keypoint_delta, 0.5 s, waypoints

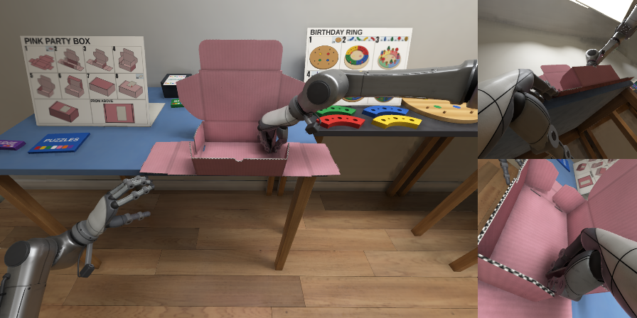R 100 386 492, 8 99 14, -93 2 37, 0, tips 17 40 134, 25 53 134, 6 55 134, -11 56 131. L -262 476 356, 74 31 59, -25 95 -19, 104, tips 9 10 133, 25 -111 135, 6 -112 135, -11 -113 131. Base. Head 0 41. Camera 1206, 0 66 75, 100 0 0

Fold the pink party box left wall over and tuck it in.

R501510500501499500501500500t503530487i496486493m500495498r500498499 L502498515500500501500500501t500500500i500499500m500500500r500500500 B500500500
